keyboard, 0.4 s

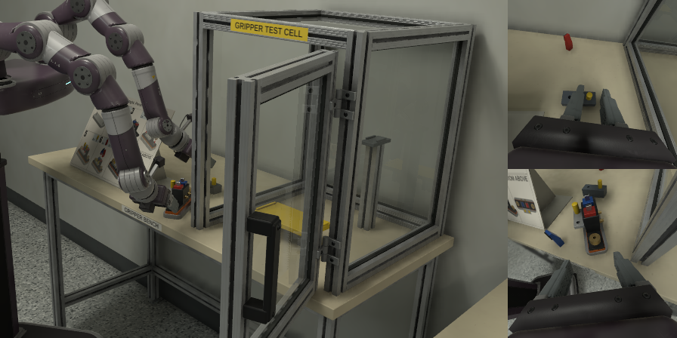R -235 650 1585, 19 62 76, 97 0 -24, 76. L -124 599 1853, 62 61 49, 62 0 -78, 32. Base. Camera 711, 1 32 95, 100 -4 0

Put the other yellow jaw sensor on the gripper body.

L> d2 f7 w2
